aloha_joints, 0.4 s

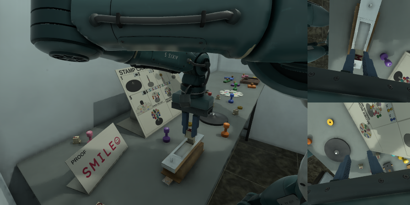R joints 84 27 -77 84 -96 100 -30, 518 -120 202, 0 0 -100, 100 -8 0, 40. L joints 94 48 -113 138 -103 75 15, 283 158 105, 0 0 -100, 97 23 0, 19. Torso joints 430. Base. Camera 14 505 374, 74 -57 -37, -62 -79 -2
[1.646, 0.841, -1.964, 2.417, -1.793, 1.311, 0.260, 0.17, 1.471, 0.471, -1.343, 1.459, -1.682, 1.743, -0.524, 0.36, 0.430, 0.000, 0.000, 0.000]

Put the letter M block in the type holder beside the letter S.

[1.608, 0.839, -1.988, 2.402, -1.848, 1.292, 0.262, 0.07, 1.471, 0.470, -1.343, 1.459, -1.682, 1.743, -0.524, 0.36, 0.430, 0.000, 0.000, 0.000]
